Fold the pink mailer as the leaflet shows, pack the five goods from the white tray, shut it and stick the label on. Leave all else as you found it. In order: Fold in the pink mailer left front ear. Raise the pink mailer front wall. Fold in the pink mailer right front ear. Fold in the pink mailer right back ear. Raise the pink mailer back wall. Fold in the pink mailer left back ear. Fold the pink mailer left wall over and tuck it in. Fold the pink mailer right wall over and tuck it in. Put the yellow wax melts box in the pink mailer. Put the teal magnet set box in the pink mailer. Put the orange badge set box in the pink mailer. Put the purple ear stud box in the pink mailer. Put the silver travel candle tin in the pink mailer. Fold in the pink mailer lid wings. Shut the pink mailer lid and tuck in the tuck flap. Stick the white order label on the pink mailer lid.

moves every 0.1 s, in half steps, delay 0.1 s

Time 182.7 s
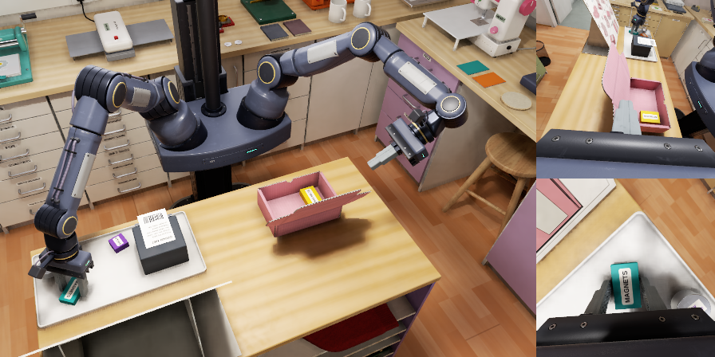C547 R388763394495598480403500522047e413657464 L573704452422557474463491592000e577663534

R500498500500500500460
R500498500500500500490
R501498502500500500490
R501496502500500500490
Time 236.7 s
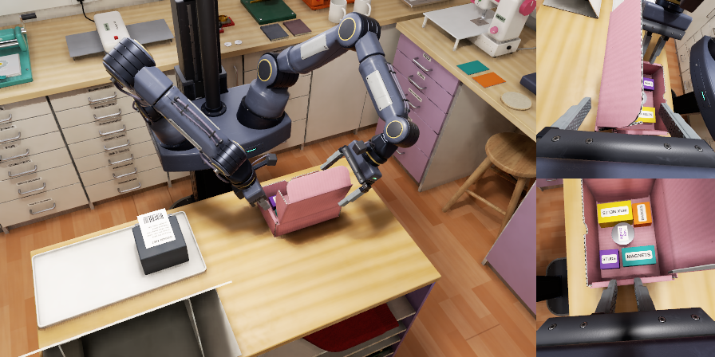C547 R508748458539590516537500407027e429646474 L551726456439579496465478591108e566654529

L457494490536520443500
L454496489536520443500
L461494491529516452500
L481496495514508477500
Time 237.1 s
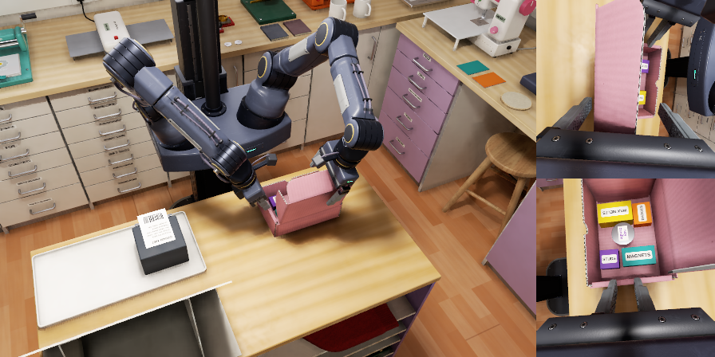C547 R508748458539590516537500407027e429646474 L544723454477594525465468588100e549653516

L496500502504502494500
L502500504
hold
hold
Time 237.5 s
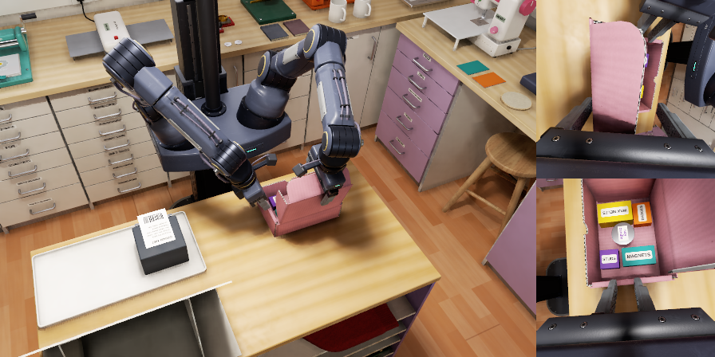C547 R508748458540590516537500407027e429646474 L541723453488594532465466587100e544654512

hold
hold
hold
L501500502
L503500501
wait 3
L482498534
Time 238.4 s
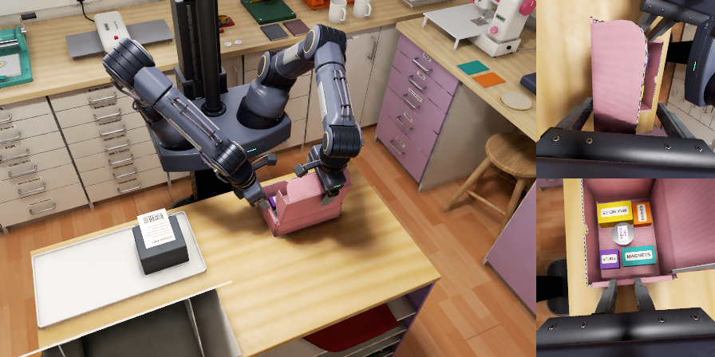C547 R508748458540590516537500407027e429646474 L541723453488594532465466587100e544654512

L467496564
L462498582
L466506578503502501500
L474518566507502501500
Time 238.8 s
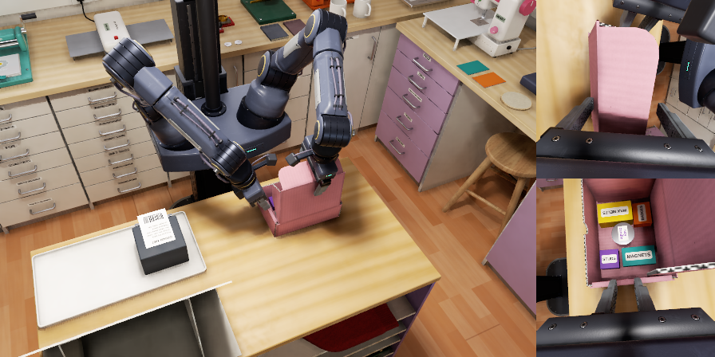C547 R508748458540590516537500407027e429646474 L536723464488594531465466587100e544646521

L480524550511500504460
L489520529508500503460
L496510511503500503460
L499502503503500501460
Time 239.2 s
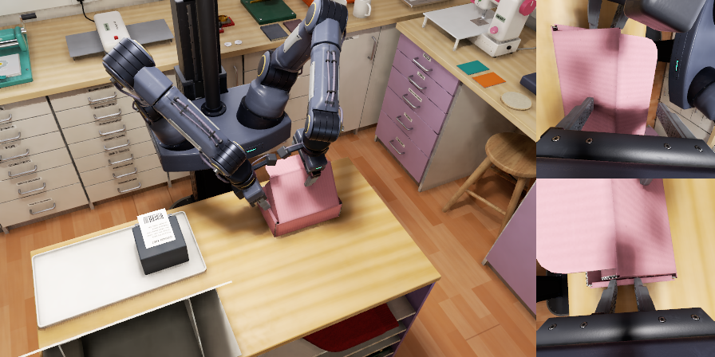C547 R508748458540590516537500407027e429646473 L532727474486592536466462586095e545643525

L501498502502500499474
hold
L500500504497500499500
L497508508480500494500
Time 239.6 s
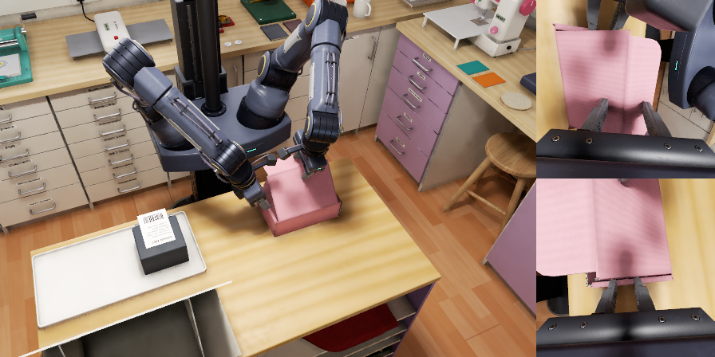C547 R508748458540590516537500407027e429646474 L532727474487592536466461586054e545644525

L495516513463500485500
L494518516453500481500
L496520515450500480500
L500522509449500478500
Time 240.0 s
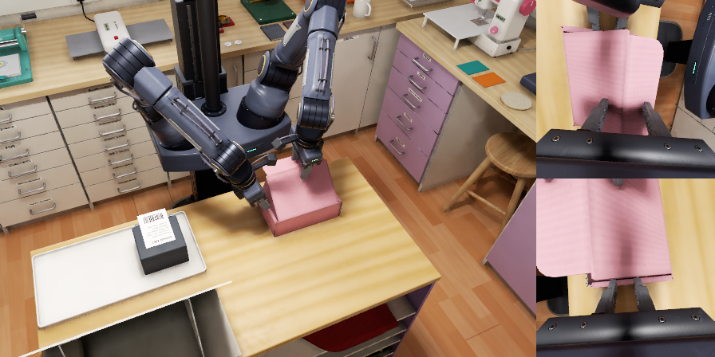C547 R508748458540590516537500407027e429646474 L531730476495599515463484592054e544637536

L500526504449500478500
L501526497455500482500
L503526492463502485500
L503528488474502491500
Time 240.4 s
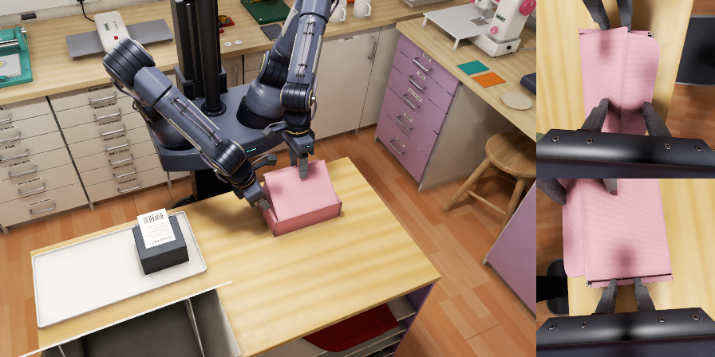C547 R508748458540590516537500407027e429646473 L531735477509598481463521591054e541632549

L503530488487500495500
L502530490492500497500
L501528497495500498500
R499508503 L498526510513500505500
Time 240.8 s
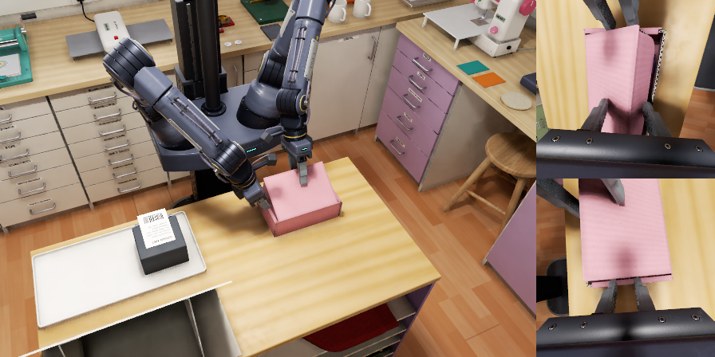C547 R508748458540590516537500407027e429646473 L532741475514594469465534587055e539632547

R499504503 L494524520534500513500
R499498503 L495522519547500519500
R498494501 L496520515550500520500e521532438
R498488501 L495518509543500518500
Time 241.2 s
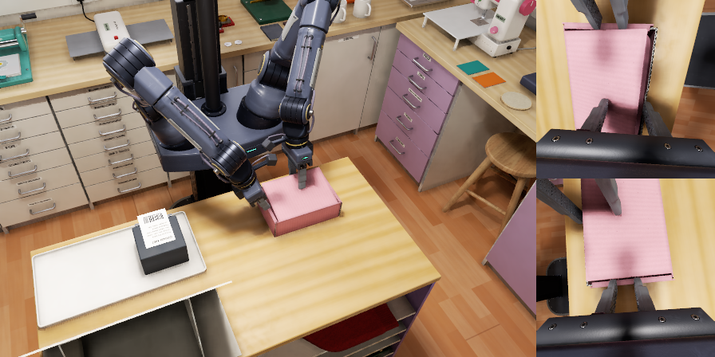C547 R507748458539591516537501407026e429646474 L531746477506599486463515592054e542635541

R498486501 L496514506532500514500
R499490503 L495508504521500508500
R499496503 L497504503
hold
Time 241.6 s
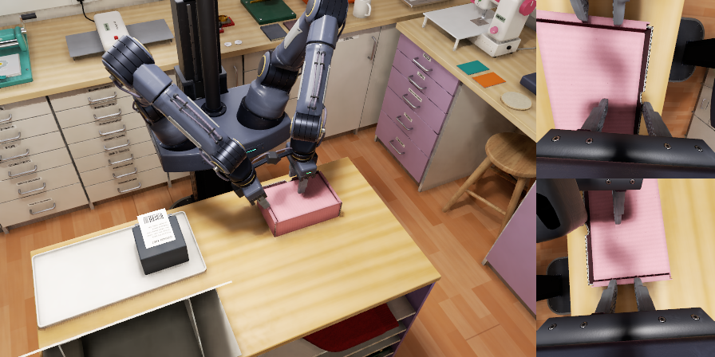C547 R507746458539591516537500407026e428645475 L531748478497599510463489592054e545640531

hold
R488456498495496498500 L507464497500486500500
R474420496489492494500 L519428489500468500494
R440426491477480486500 L529422492498446496500
